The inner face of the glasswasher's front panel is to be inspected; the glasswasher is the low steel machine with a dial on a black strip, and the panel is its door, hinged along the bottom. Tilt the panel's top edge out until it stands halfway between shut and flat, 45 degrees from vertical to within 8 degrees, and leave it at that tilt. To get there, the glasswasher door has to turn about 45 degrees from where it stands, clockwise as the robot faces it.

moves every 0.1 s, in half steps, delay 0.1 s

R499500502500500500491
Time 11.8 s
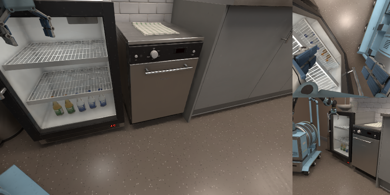C538 R394539380499600499454499411120

R513500495503498500500
R533500484506494499483
R557500475508490499500
R575502475511488498491
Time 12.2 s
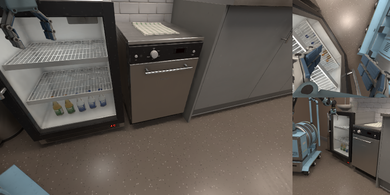C538 R399539378499600502456502410102

R594504479514486498500
R606508482514484498490
R613512490514484498500
R612512499514486498490
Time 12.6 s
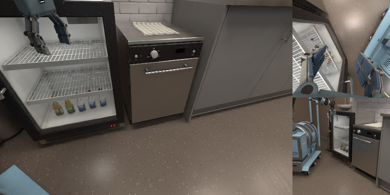C538 R422541373499599513468512406085

R610512505514486498500
R609510506514486498491
R612512509512486497500
R614516515512488497491
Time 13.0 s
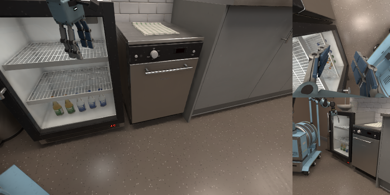C538 R443543374498598521476520405067

R615518521512488497500
R614514523512488497491
R615514525512488497500
R612520533512488497500
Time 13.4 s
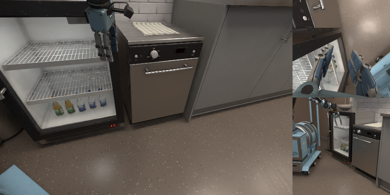C538 R467546378497595530486529405050

R608524535511486498500
R605526536513486499500
R605526536514488498500
R605524538514488498500
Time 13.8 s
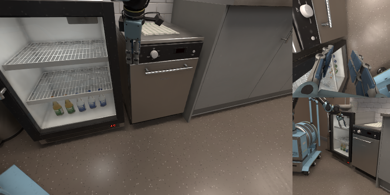C538 R492552386493592539496539408050

R605524543514486498500
R603526544514486498500
R598528545515486496500
R595528546515484496500
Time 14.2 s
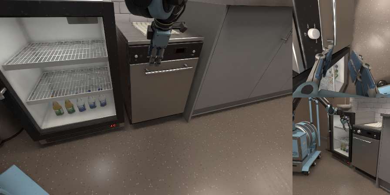C538 R514558396490588547506548412050

R593532549517482497500
R594536555518482498500
R581540558518482498500
R561544556518482498500
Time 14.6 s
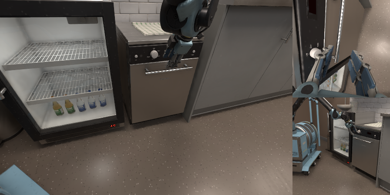C538 R531564405484582555516557419050

R537542548514488498500
R516536539507494497500
R501524526
hold
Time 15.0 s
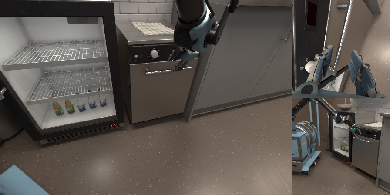C538 R538573415480578559523562425050

hold
hold
R499498502
hold
hold
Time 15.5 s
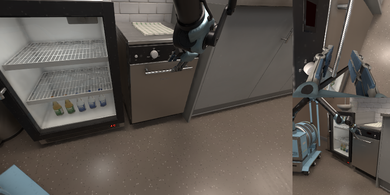C538 R538573415481578559523562425050

R499498502
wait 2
R498500503
R500514517
R503530534
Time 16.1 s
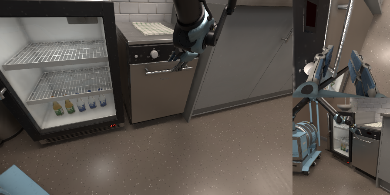C538 R538574417481578559523562425050

R500552549
R496562554
R492560549
R492546539
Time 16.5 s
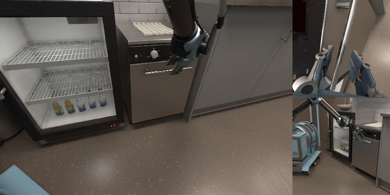C538 R538585426481578559523562425050

R491530526
R494516515
R497506505
R499502502
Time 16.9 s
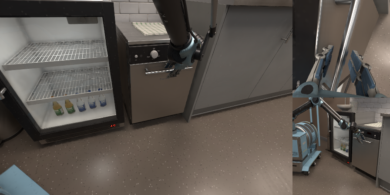C538 R537590431481578559523562425050

R500500500500500500460
R499498502500500500460
R499498502500500500460
R499498502500500500463
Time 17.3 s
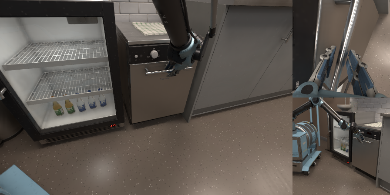C538 R537591431481578559523562425026

R499498502
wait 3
R502498494
R505500486503500500500
R509504470506500502500
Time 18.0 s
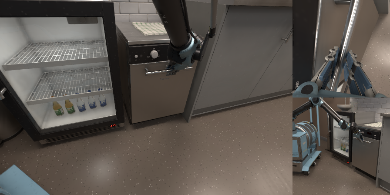C538 R537591430481578560523563426021

R515508452508500503500
R522514432508500503500
R525518420508500503500
R528524412509500504500
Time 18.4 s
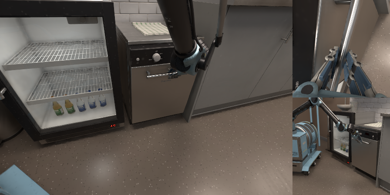C538 R540593422479574564522568430021

R529530408512500504500
R530538403512500504500
R533544403510500503500
R531548404509500504500
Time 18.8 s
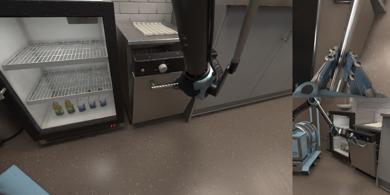C538 R545599404477566572520576437021

R531552409510500503500
R530556410510500503500
R528562412510500503500
R526566415510500503500
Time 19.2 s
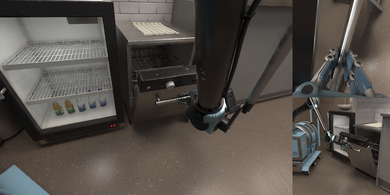C538 R551610386474557578517582446021

R524570419509500504500
R522572425508500503500
R518574430508500503500
R516570440508500503500
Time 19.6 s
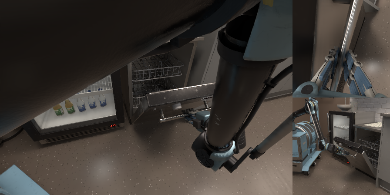C538 R556624371473548584514588455021

R510566451506500502500
R507550466504500501500
R505534476
R501518488
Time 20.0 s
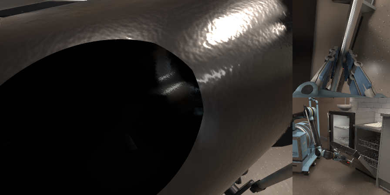C538 R559635362472541587512591461021

hold
R498504499498500499500
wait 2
R500498500500500500500
hold
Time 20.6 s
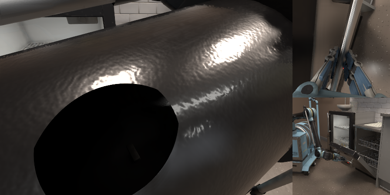C538 R559636361472541587512591461021

hold
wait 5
R500498500500500500525
hold
hold
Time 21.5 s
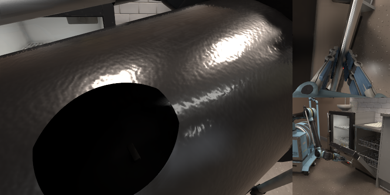C538 R559636361472541587512591461023

hold
hold
R503496490498500499500
R508494471
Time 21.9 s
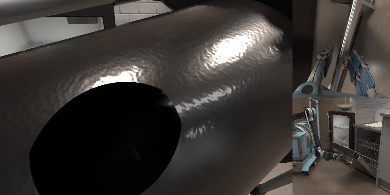C538 R560636360472542587512591460046

R514486449
R517476431
R522470417
R526472413
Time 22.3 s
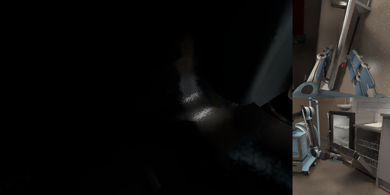C538 R563633349472542587512591460046

R527478411
R525480410
R524482419
R520482434
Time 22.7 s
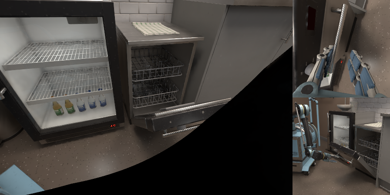C538 R568628330472542587512591460046

R515488459
R506494482
hold
R499498502
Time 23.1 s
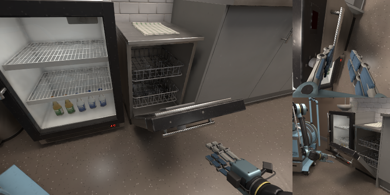C538 R571626323472542587512591460046

hold
hold
hold
hold
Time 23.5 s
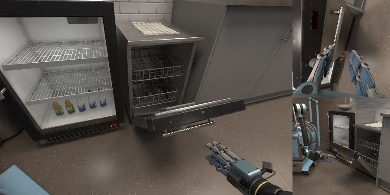C538 R571626323472542586512591460046

hold
hold
hold
hold
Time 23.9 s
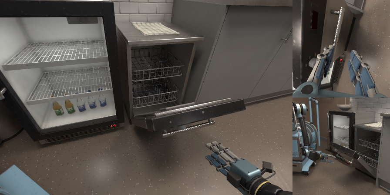C538 R571626323472542586512591460046

done
